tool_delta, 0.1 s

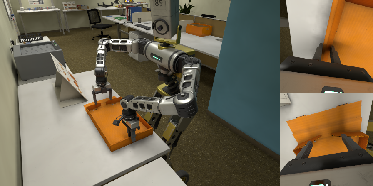R -250 680 1087, 0 100 0, 86 0 52, 97. L -44 697 744, 6 99 -11, -51 13 85, 25. Base. Camera 727, 0 50 87, 100 0 0

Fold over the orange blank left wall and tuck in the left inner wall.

R501501508500500500501 L500494500495500501475 B500500500
